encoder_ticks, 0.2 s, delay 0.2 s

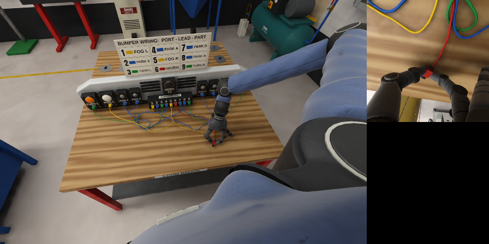R joints 81 70 -122 111 -55 -3 -124, 467 -468 881, -18 16 -97, -34 -94 -9, 64, tips 0 -15 175, 15 125 157, -15 17 178. Torso joints 943. Base. Head -30 53. Camera 119 -48 1751, 52 -30 -80, -51 -86 0
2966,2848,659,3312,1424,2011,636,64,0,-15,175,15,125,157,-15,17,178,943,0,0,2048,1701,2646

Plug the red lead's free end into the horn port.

2988,2868,673,3340,1390,2015,646,49,0,-10,175,15,126,156,-15,4,174,943,0,0,2048,1702,2646
